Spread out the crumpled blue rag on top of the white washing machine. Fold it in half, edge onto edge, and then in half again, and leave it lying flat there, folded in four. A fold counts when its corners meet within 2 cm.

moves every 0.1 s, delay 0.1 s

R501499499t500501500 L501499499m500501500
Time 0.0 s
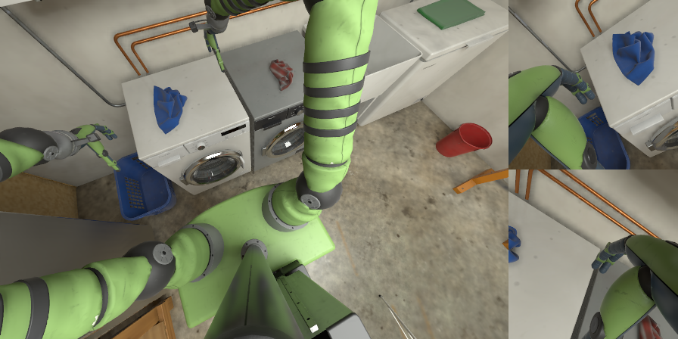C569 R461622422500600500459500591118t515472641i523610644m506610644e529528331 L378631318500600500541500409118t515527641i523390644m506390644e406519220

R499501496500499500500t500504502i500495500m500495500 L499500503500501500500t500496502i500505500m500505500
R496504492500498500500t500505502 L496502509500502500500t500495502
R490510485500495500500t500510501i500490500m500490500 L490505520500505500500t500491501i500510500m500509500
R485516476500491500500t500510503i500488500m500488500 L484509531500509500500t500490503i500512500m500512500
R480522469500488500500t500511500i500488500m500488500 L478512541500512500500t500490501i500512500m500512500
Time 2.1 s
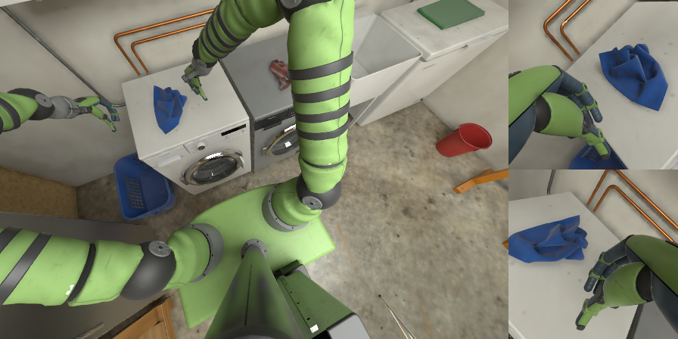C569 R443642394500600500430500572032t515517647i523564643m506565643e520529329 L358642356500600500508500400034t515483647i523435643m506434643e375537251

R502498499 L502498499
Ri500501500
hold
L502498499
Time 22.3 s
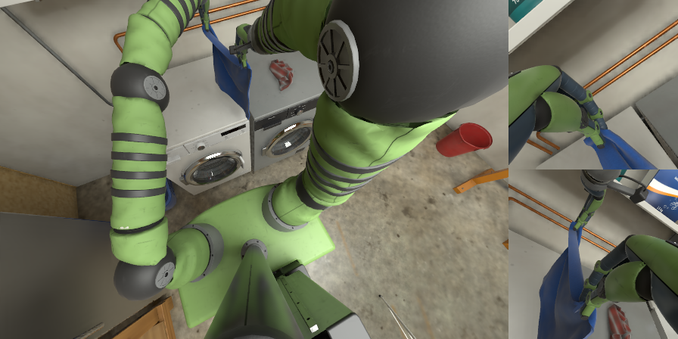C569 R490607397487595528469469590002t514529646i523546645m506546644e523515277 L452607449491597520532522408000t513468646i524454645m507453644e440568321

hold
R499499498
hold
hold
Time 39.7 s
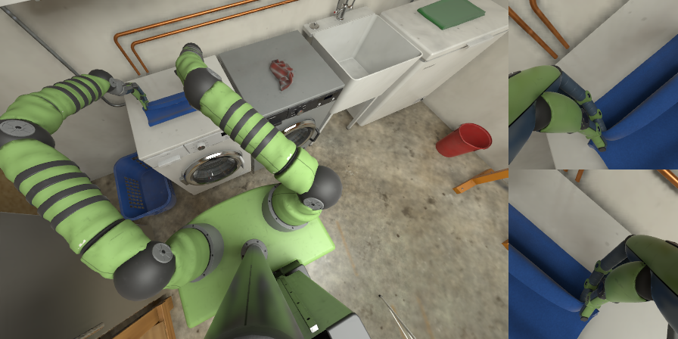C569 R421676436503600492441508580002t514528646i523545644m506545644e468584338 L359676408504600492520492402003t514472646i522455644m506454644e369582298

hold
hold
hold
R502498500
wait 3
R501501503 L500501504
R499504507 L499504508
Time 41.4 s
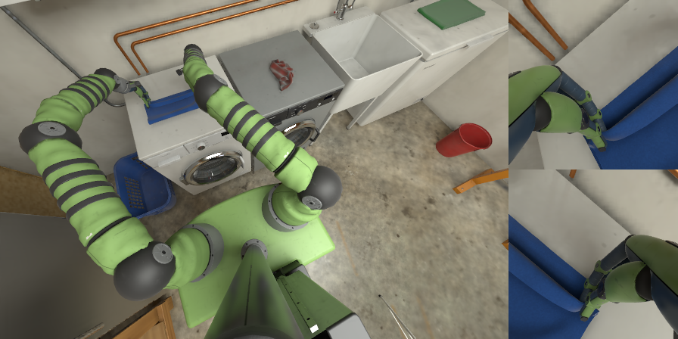C569 R419681443503600494441507580002t514528646i523545644m506546644e470594344 L357681416504600492520492402003t514472646i522455644m506454644e372593305

Rt501495500i500513500m500513500 Lt500505500i500487500m500488499
Rt500492500i500512500m500511500 Lt500507500i500488500m500489499
Rt500493500i500509500 Lm500493500
Rt500497500i500503500
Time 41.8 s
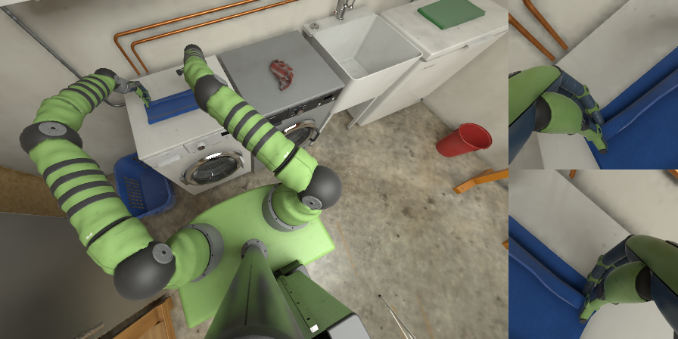C569 R419681444503600494441507580020t515524647i523558644m506559643e470594344 L357681416504600493520492402020t515476646i523441643m506442643e373594305

Lt500501500
Ri500499500
Li500501500
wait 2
R499498504 L499497504
R497496509t500498500i500502500m500501500 L497495509t500502500i500498500m500498500
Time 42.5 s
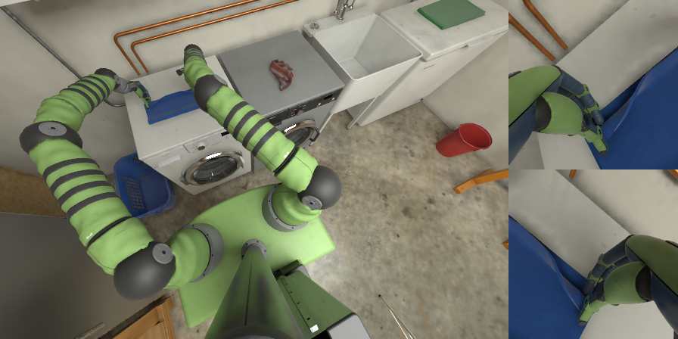C569 R419681444503600494441507580022t515522647i523559644m506560643e470594344 L357681416504600493520492402022t515477647i523441643m506440643e373594305

R495491515 L495491515
R494484517t500497500i500503500m500503500 L494484517t500503500i500497500m500498500
R496469512t500497500i500503500 L495470512t500503500i500497500m500498500
R501458503m500503500 L498458505500502500500t500503500m500498500
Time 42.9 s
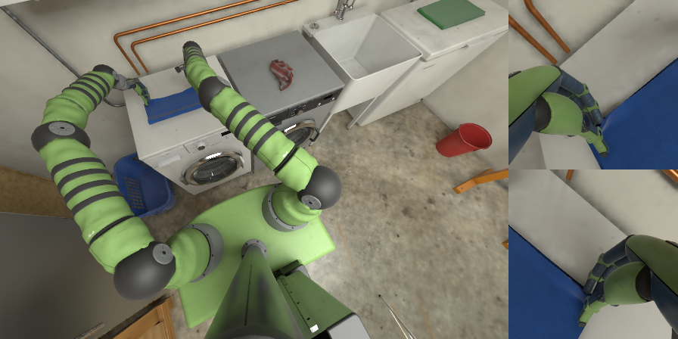C569 R418679447503600494441507580026t515520647i523561644m506561643e473598348 L355679420504600493520492402026t515479647i523439643m506438643e375597308

R508456493501499500500 L501457497501507501500
R515463485501498500500t500499500i500501500 L502464492502513502500i500499500m500499500
R521476480501497500500e497454480 L502477489502518502500
R525485477501497501500t500499500 L501485489503522502500t500501500m500499500
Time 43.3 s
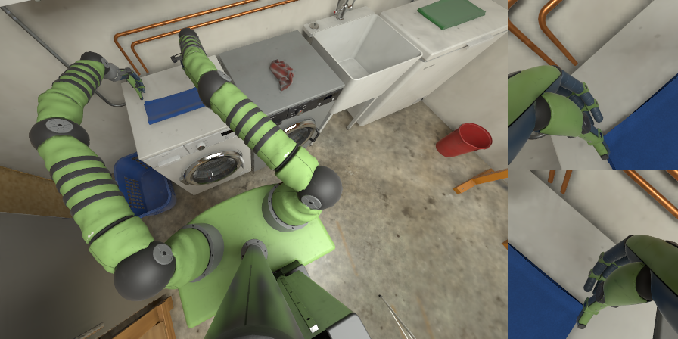C569 R418667447503600494440506580031t515518647i523564644m506564643e473591346 L354668421503600493515493401031t514482647i523436643m506436643e375593308

R527490476501496501500 L502491488503524502500e483508486
R527492474501496501500t500499500i500501500m500501500 L501492488504524502500i500499500e483510488
R527492474501496500500 L501493487504525502500e484512488
R527492474501496500500 L501493488504525502500t501501500m500499500e487513490
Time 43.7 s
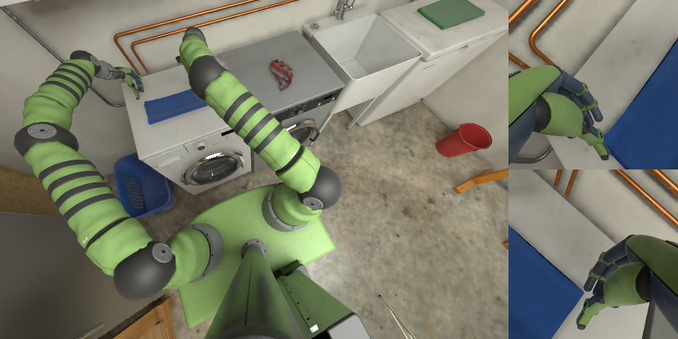C569 R426664441502600496437504578032t515517647i523565644m506565643e473576340 L354664418499600496491496400033t514483646i523436643m506435643e370593303

R528492475500496500500 L502493488504525502500e489513492
R528492475500496500500t500499500i500501500m500501500 L502494488503525503500t500501500i500499500e492513494
R528492475500496500500 L502494488503525503500
R528492475501496500500 L501494488503525503500t500501500m500499500
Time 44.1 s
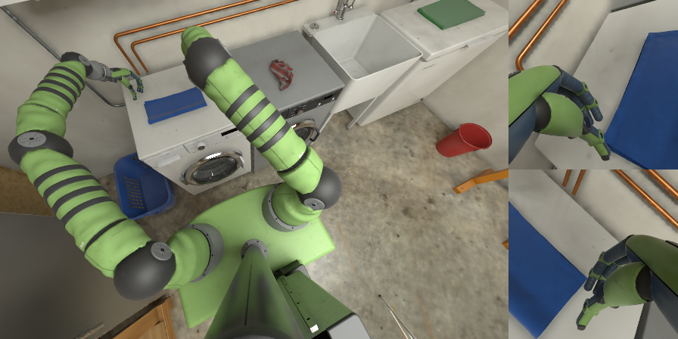C569 R434661433501600497434504575034t515517646i523565644m506565643e477564336 L354662415496600501466499406034t515484647i523435643m506435643e366596299

R527492474501496501500 L501493488504525502500
R527493475t500499500 L500493487504525502500t500501500i500499500
R527493475501497501500 L501493488504524502500
R527493475501496500500i500501500m500501500 L501494488503525502500t500501500m500499500
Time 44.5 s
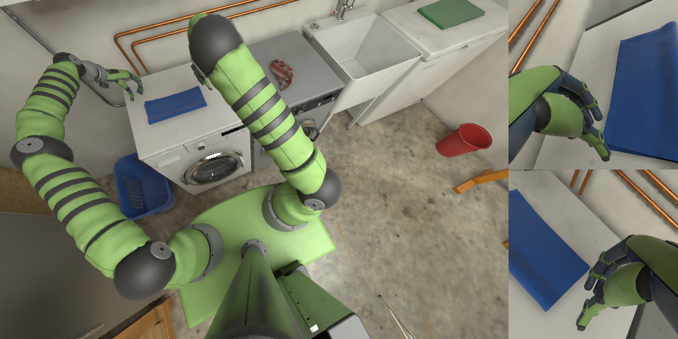C569 R441659426501600498431502572035t514516646i523566644m506566643e484553333 L354661412494600506442501418036t515484646i523434643m506434643e364599298

R527492475501496500500 L501494488503524502500
R528492475500496500500t501499500 L501493488503525502500
R528492475500496501500 L501494487503525503500
R527493475500496501500t500499500 L501494488503524503500
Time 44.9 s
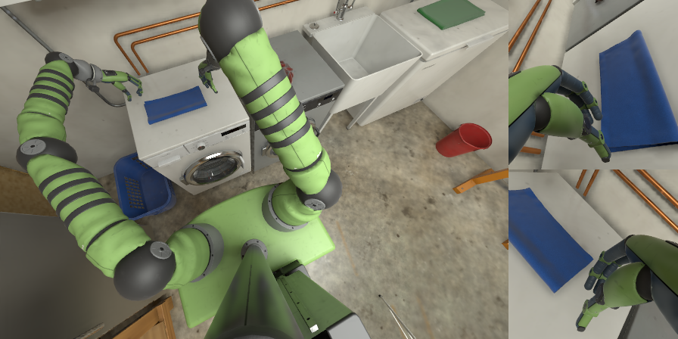C569 R449657419501600499428501570037t515515646i523567644m506567643e492544330 L353659409494599511423502436038t515485646i523433643m506433643e364601299

R524493479 L502495489503521502500
R519495483501498500500 L502494491502517502500
R512496489 L502496494501511501500
R507498494500499500500 L501498496
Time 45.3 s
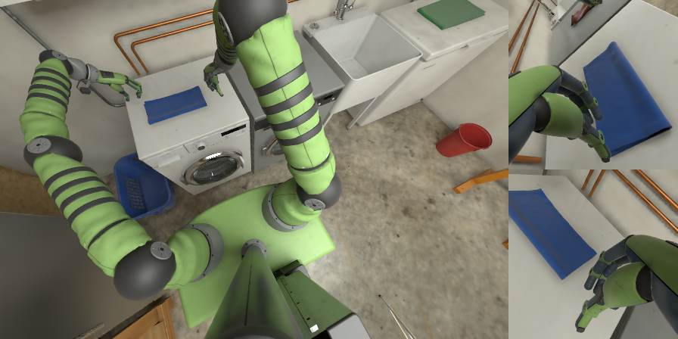C569 R456655412500600500426500567038t515514646i523567644m506567643e500538329 L353658406495599516410502456038t515485646i523433643m506433643e366603301

hold
hold
hold
L503507499
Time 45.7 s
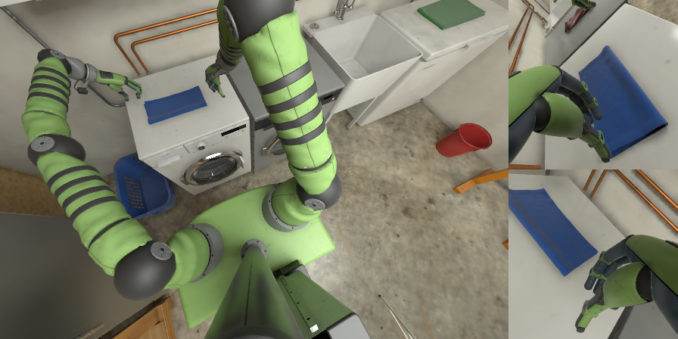C569 R458655411500600500425500566038t515514646i523567644m506567643e502536329 L353658405495599516408502461038t515485646i523433643m506433643e367603302

L506517500
L509533501499500500500
L512544502498500499500
L513552503
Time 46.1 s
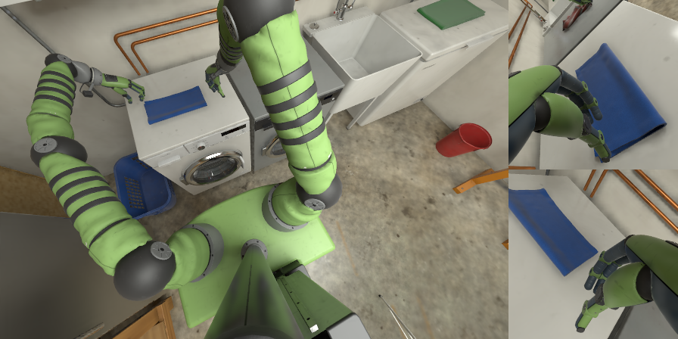C569 R458655411500600500425500566038t515514646i523567644m506567643e502536329 L355664406495599516408502461038t515485646i523433643m506433643e367605302

L513553504498499499500
R501499499 L511547503
L509539502
L506527500
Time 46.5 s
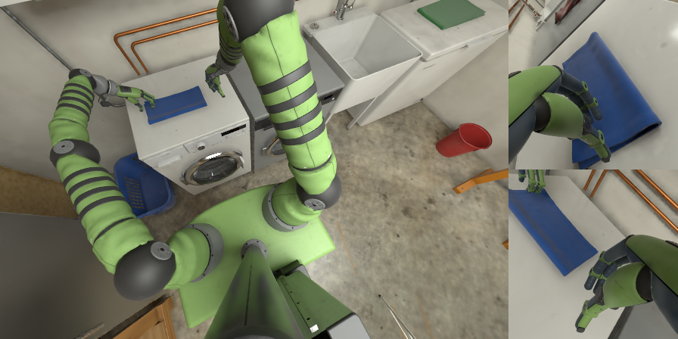C569 R458655411500600500425500566038t515514646i523567644m506567643e502536329 L358679407496599514408502460038t515485646i523433643m506433643e369613304

L503517499500500500500
L502509498
Li500499500
hold
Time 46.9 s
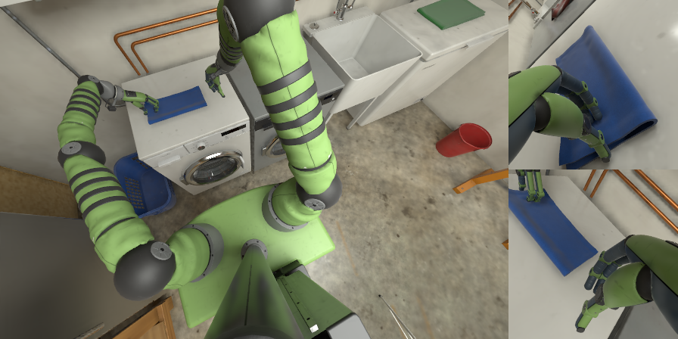C569 R458655411500600500425500566038t515514646i523567644m506567643e502536329 L359685407496599514408502460038t515486646i523433643m506433643e370617305

Lt500497500i500502500m500502500
L501501499t500495500i500503500m500504500
Lt500495500m500504500
Lt500495500i500503501m500504500
Lt500495500i500503501m500504500
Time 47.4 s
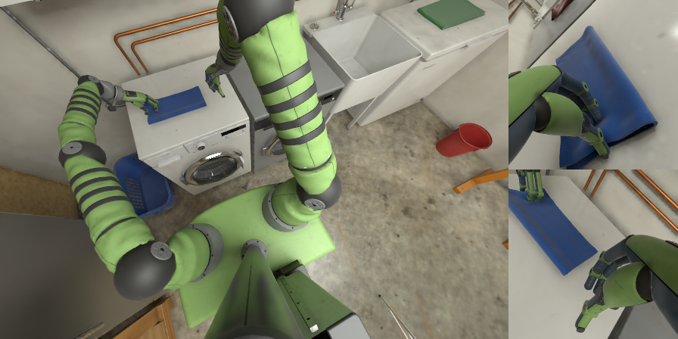C569 R458655411500600500425500566038t515514646i523567644m506567643e502536329 L359685407496599514408502460030t515481647i523436643m506436643e370617306

Lt500495500i500504501m500504501
Lt500495500i500505500m500505500
Lt500495500i500505500m500505500
Lt500495500i500505500m500506500
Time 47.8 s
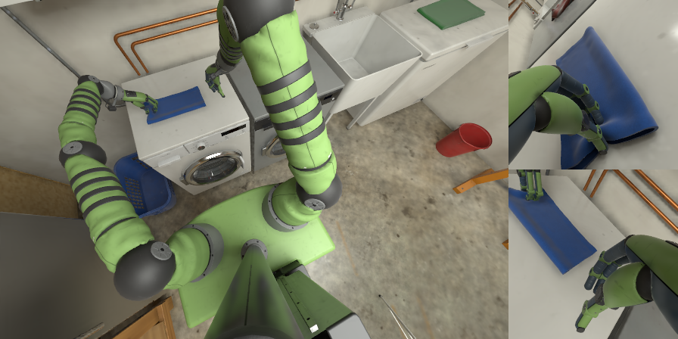C569 R458655411500600500425500566038t515514646i523567644m506567643e502536329 L359685407496599514408502460019t514475647i523441644m506442644e370617306

Lt500495500i500504500m500505500
Li500504501m500506500
Lt501496499i500504500m500506499
Lt501496499i500505500m500506499
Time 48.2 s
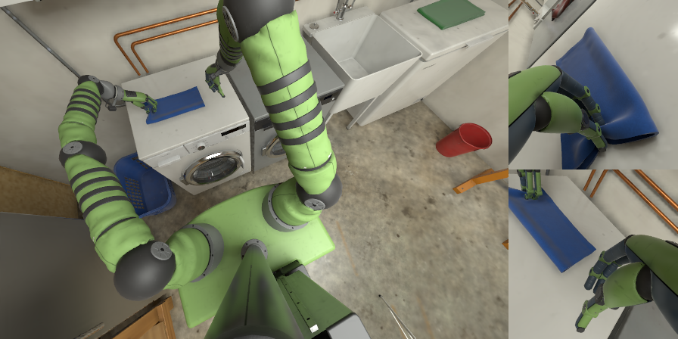C569 R458655411500600500425500566038t515514646i523567644m506567643e502536329 L359685407496599514408502460011t514472646i523446644m506447644e370617306

Lt500495500i500506500m500506500
Lt500498500i499502499m499502499
Lt500491500i499505498m499504498
Lt501484499i498508496m499506496
Lt501482499i498509496
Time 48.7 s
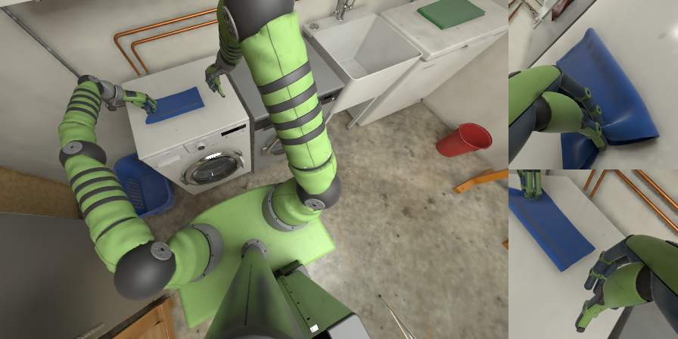C569 R458655411500600500425500566038t515514646i523567644m506567643e502536329 L359685407496599514408502460007t515471646i523449644m506450644e370617306

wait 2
L504494500
L508484501e499496500
L514468504
L522452508
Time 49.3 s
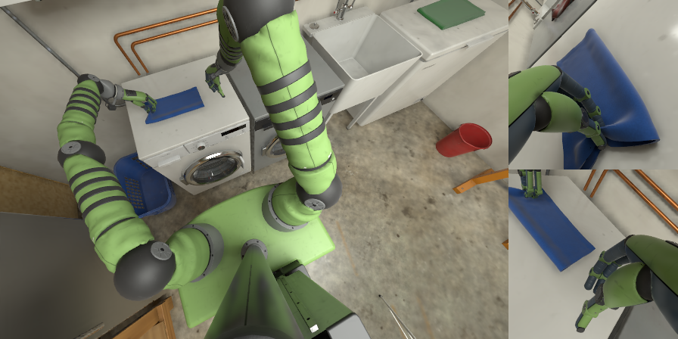C569 R458655411500600500425500567038t515514646i523567644m506567643e502536329 L360683407496599513408502460004t514469646i522450643m506451643e370616305

L530443512
L540442516
L549448520
L555457522
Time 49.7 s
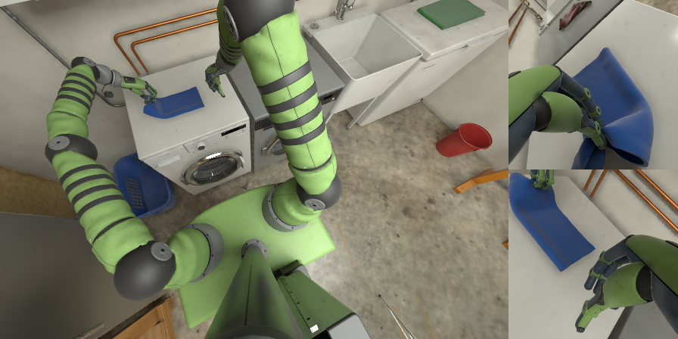C569 R458655411500600500425500566038t515514646i523567644m506567643e502536328 L369667411496599513408502460004t514469646i522450643m506451643e370608306

L561471525
L562486526
L563505526
L561520525
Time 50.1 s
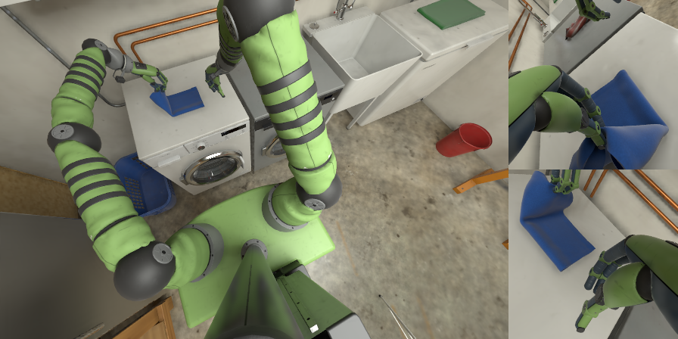C569 R458655411500600500425500566038t515514646i523567644m506567643e502536328 L386659419496599513408502460004t514469646i522450643m506451643e377602311

L556531523
L549535520
L538532515
L527526510
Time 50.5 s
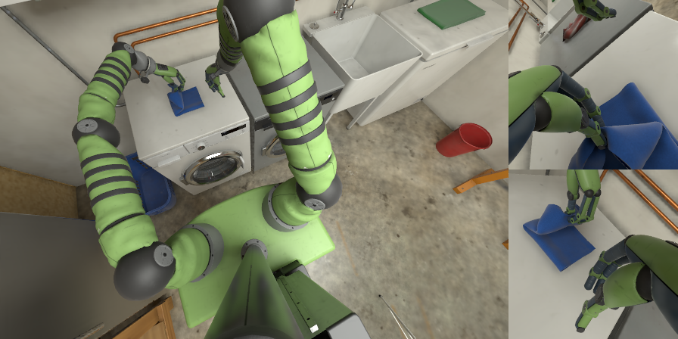C569 R458655411500600500425500566038t515514646i523567644m506567643e502536328 L403668426496599513408502460004t514469646i522450643m506451643e386606317

L515516505
hold
hold
hold
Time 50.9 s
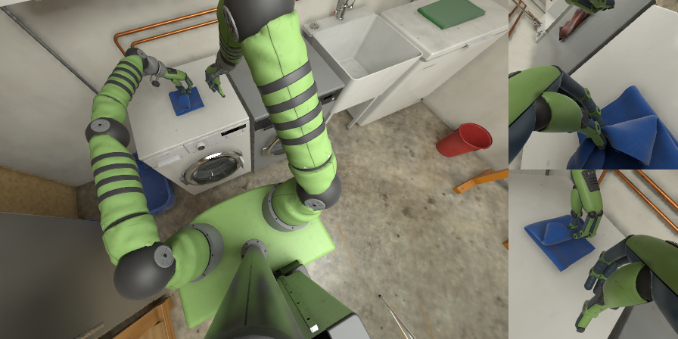C569 R458655411500600500425500567038t515514646i523567644m506567643e502536328 L408673428496599513408502460004t514469646i522450643m506451643e391609320

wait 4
L500498498
hold
hold
hold
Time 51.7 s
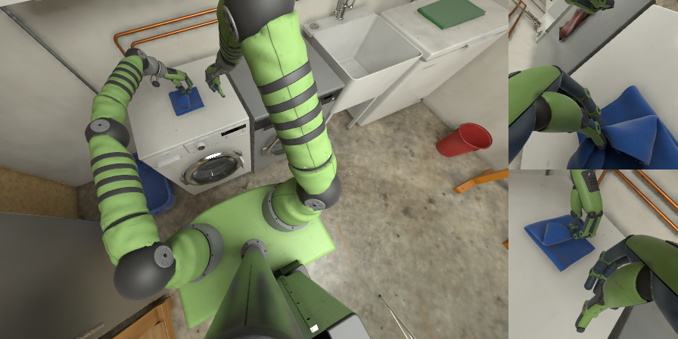C569 R458655411500600500425500566038t515514646i523567644m506567643e502536328 L408673428496599513408502460004t514469646i522450643m506451643e390609320

hold
L503501500
L506504501e506509503
L511509503501501500500
L514512504501501501500
L513512504
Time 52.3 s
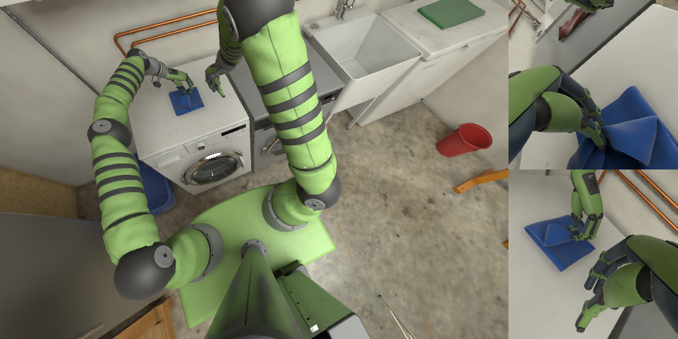C569 R458655411500600500425500566038t515514646i523567644m506567643e502536328 L409674429496599513408502460004t514469646i522450643m506451643e391611320

L512509504501500501500
L508506502
Lm500505498
Lt501490499i500503498m500501498
